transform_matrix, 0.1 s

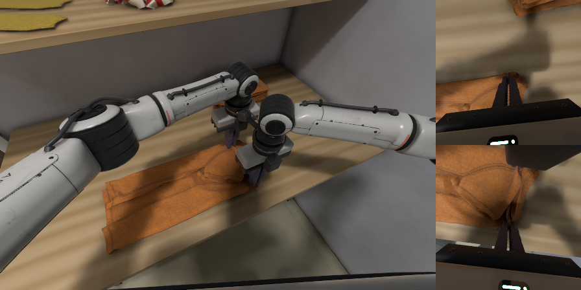R 400 -127 797, 0 0 -100, 38 -93 0, 6. L 542 -67 797, 9 4 -100, 38 -93 0, 6. Base. Head -3 52. Camera 144 -4 1293, 62 -3 -78, -5 -100 0
right matrix: 0.926 0.377 0.004 0.400 0.378 -0.926 -0.002 -0.127 0.003 0.003 -1.000 0.797; gripper: 0.006
left matrix: 0.922 0.376 0.086 0.542 0.374 -0.926 0.038 -0.067 0.094 -0.002 -0.996 0.797; gripper: 0.006
base: 0.000 0.000 0.000
head: -0.052 0.901

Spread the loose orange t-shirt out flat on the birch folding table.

right matrix: 0.926 0.378 -0.004 0.400 0.378 -0.926 -0.001 -0.127 -0.004 -0.001 -1.000 0.794
left matrix: 0.923 0.376 0.085 0.542 0.374 -0.927 0.037 -0.067 0.093 -0.003 -0.996 0.794; gripper: 0.007
